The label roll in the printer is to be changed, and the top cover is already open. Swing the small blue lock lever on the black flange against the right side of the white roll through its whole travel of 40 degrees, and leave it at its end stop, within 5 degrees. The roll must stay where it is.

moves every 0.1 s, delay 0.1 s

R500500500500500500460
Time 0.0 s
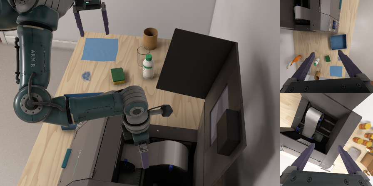C549 R501701369508600500524499403080e441637362 L459681480509599491400509498080e421630530

R502503503501501498460
R506507506502503495460
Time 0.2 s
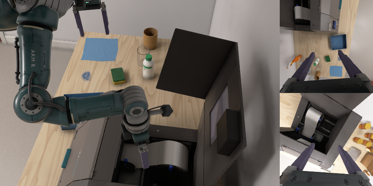C549 R501701369508600500524499403080e441637362 L459681480509599491400509498080e421630530

R510512512504506490500
R514516516505508487460
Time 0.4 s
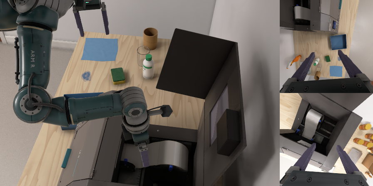C549 R502703370512599502522499402068e440638363 L459681480509599491400509498080e421630530

R516520519506509484460
R517520519506509484460
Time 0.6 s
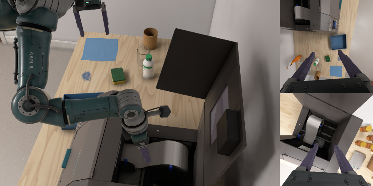C549 R505706374521598504517501401050e438641365 L459681480509599491400509498080e421630530

R517520519506510483460
R517519519506510483464
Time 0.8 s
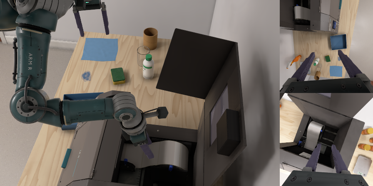C549 R508710377531595507511503401032e435645369 L459681480509599491400509498080e421630530

R517519519506510483500
R517519519506509484500
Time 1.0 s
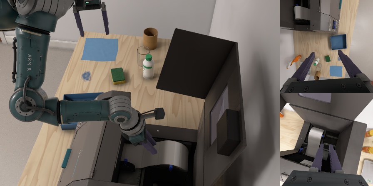C549 R511714381542590508505506400014e432649373 L459681480509599491400509498080e421630530

R515517517506508485500
R512514514505507488500
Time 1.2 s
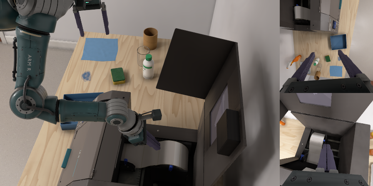C549 R515717384552585509500510401000e430652379 L459681480509599491400509498080e421630530

R507509508503505492500
R503504504
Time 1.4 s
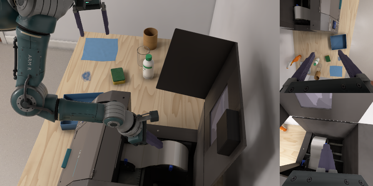C549 R517720387558581509496514401000e429655383 L459681480509599491400509498080e421630530

hold
hold
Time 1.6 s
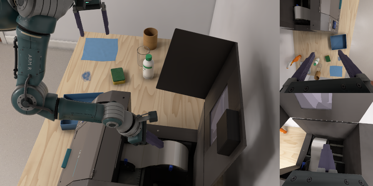C549 R517720387560580508495514401000e428656385 L459681480509599491400509498080e421630530

R500500500
R500501500 L500501500
R500505500e500505501 L500505500e500505500
R500512500e500512500 L500512500e500512500
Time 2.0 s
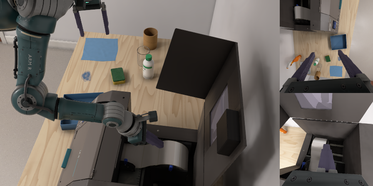C549 R517720387560580508495514401000e428656385 L459681480509599491400509498080e421630530

R500520500e500520500 L500520500e500520500
R500527500e501524500 L500527500e499525500
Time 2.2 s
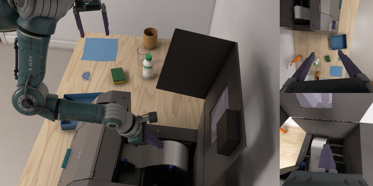C549 R517722387560580508496514401000e428657385 L459683480509599491400509498080e421632530

R500530500e501525501 L500530500e499527500
R500527500e501525501 L500527500e499526500
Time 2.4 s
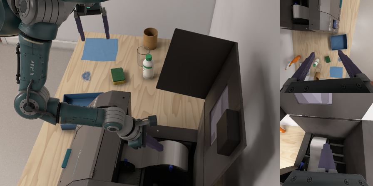C549 R517727387560580508495514401000e429662385 L459688480509599491400509498080e421637530

R500524500e500524500 L500525500e500524500
R500524500e500524500 L500524500e500524500
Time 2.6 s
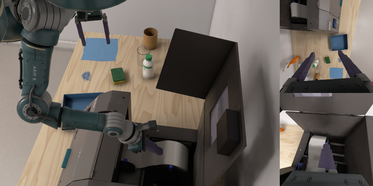C549 R517732387560580508496514401000e429666385 L459694481509599491400509498080e420642529

R500524500e500524500 L500524500e500524500
R500523500e500524500 L500523500e500524500
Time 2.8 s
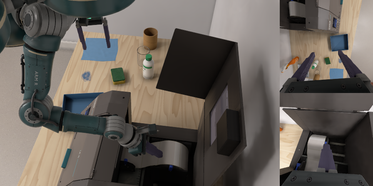C549 R517737387560580509495514401000e429671385 L459698481509599491400509498080e420646529

R500522500e499524500 L500522500e500523500
R500519499e498523499 L500519500e501522500
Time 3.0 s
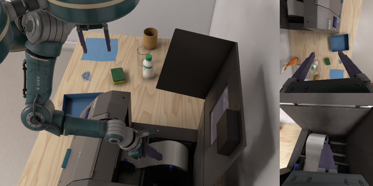C549 R517741387560580509496514401000e429675385 L459703481509599491400509498080e420651529

R500512499e498517499 L500511500e502515500
hold
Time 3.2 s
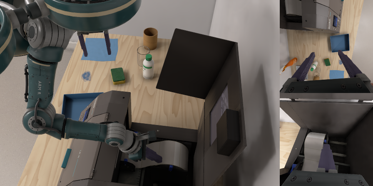C549 R517745387560580508496514401000e429680385 L459707481509599491400509498080e420655530

L500500500
hold
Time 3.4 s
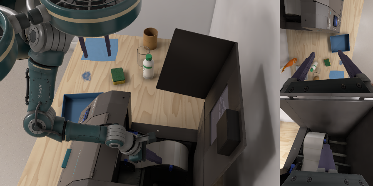C549 R517746387560580508495514401000e428682385 L459708481509599491400509498080e421657530

hold
L500501500
R502501501
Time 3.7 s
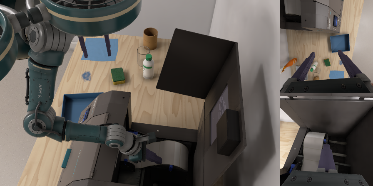C549 R517746387560580508495514401000e428682385 L459708481509599491400509498080e421657530

R508504501
R517509501
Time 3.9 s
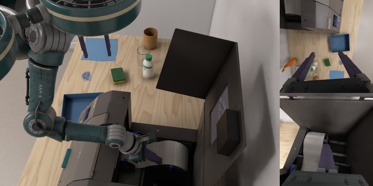C549 R518747387560580508495514401000e428682385 L459708480509599491400509498080e421657530

R526516501500500501500
R532523501500500502500
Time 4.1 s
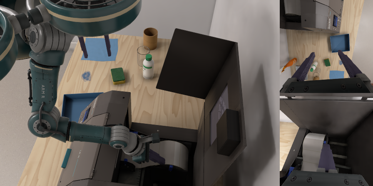C549 R521749387560580509495514401000e431683385 L459708480509599491400509498080e421657530

R533527502500500502500
R529528502500500502500
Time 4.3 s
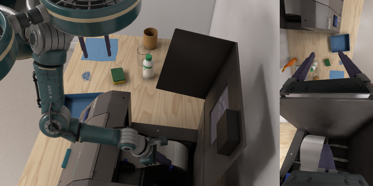C549 R527753388559580509495514401000e439684386 L459708480509599491400509498080e421657530

R521525502
R513521500500500501500
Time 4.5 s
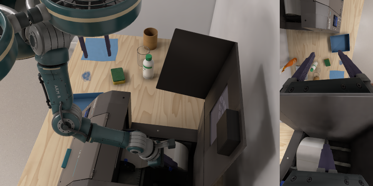C549 R533758388558581509495514401000e447685388 L459708480509599491400509498080e421657530

R502514500
R495508500
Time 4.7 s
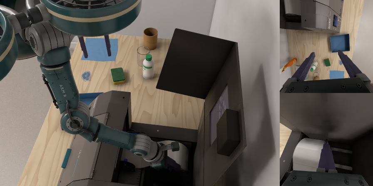C549 R535762388558581509495514401000e453684389 L459708480509599491400509498080e421657530

R489505501
R486505501
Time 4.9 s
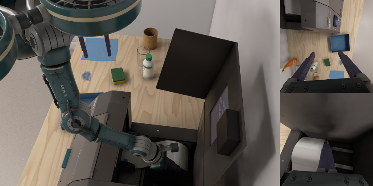C549 R534763388557581509495514401000e453684389 L459708481509599491400509498080e421657530

R484505502
R483506503
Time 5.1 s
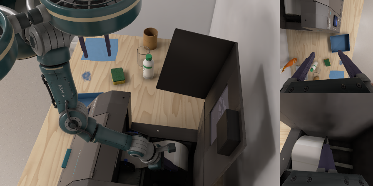C549 R532764388558581509495514401000e451685389 L459708480509599491400509498080e421657530

R478508504
R476510504
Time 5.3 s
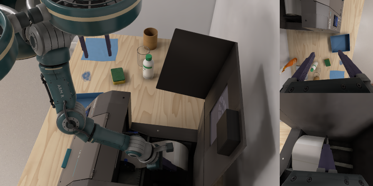C549 R531763389560580508495514401000e449685389 L460708480509599491400509498080e421657530

R476512504
R478513504
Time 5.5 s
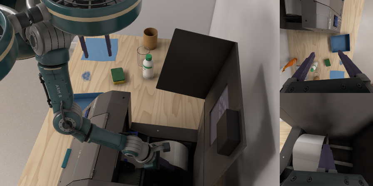C549 R529764389560579508495514401000e447685390 L460708480509599491400509498080e421657530

R482511504
hold
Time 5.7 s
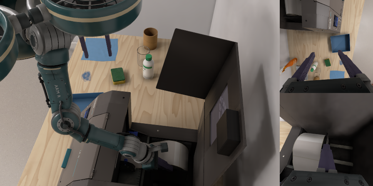C549 R528764389561579508495514401000e445686390 L460708480509599491400509498080e421657530

hold
R484510504
R492505503
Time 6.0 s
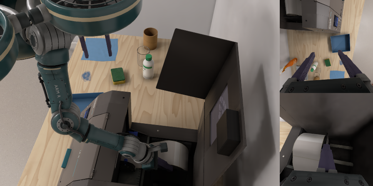C549 R528764389561578508495514401000e445686390 L460708480509599491400509498080e421657530

R501498501
R504490500
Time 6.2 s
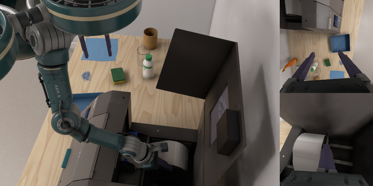C549 R528764389560580508495514401000e445686390 L460708480509599491400509498080e421657530

R505481499500499502540
R500469496500499500540
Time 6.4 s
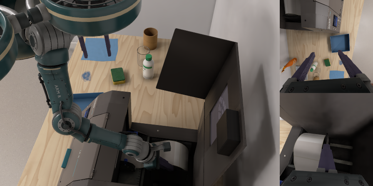C549 R529762389558581509495514401000e447685389 L459708481509599491400509498080e421657530

R491462494500500500540
R484455492500500499540
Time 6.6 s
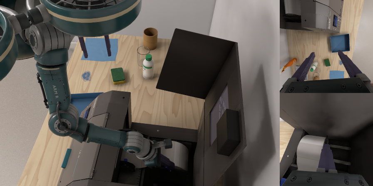C549 R529756388558581509496514401000e445685388 L459708481509599491400509498080e421657530

R481452492500500499540
R480452492500500499540
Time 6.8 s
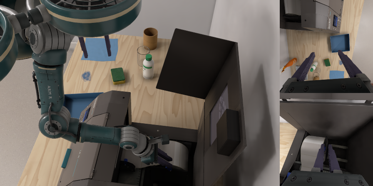C549 R525747387559581508495514401017e439684385 L459708481509599491400509498080e421657530

R481455493500500499540
R484463494500500499540
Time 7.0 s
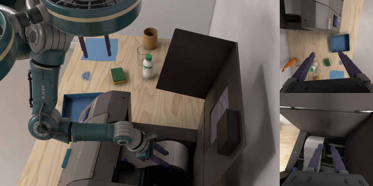C549 R522738385559580508495514401035e433681382 L459708480509599491400509498080e421657530

R489472496500500499540
R495484498501500499532
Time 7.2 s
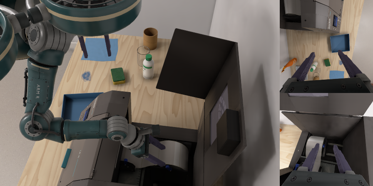C549 R519731384559580508495513401053e428679380 L459708480509599491400509498080e421657530

R498493499
hold
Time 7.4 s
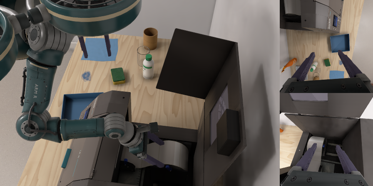C549 R518729384560580508495514401071e427678379 L459708480509599491400509498080e421657530

hold
hold
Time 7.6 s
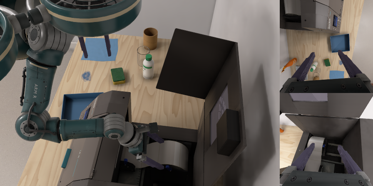C549 R518728384560580509495514401080e426678379 L459708480509599491400509498080e421657530

hold
hold
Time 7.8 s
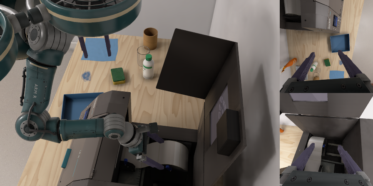C549 R518729384560580509496514401080e426678379 L459708480509599491400509498080e421657530

hold
hold
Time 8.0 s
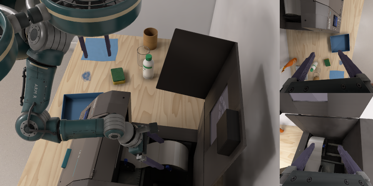C549 R518729384560580509496514401080e426678379 L459708480509599491400509498080e421657530

hold
hold
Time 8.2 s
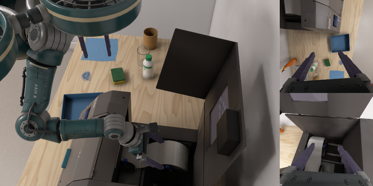C549 R518729384560580509496514401080e426678379 L459708480509599491400509498080e421657530

done
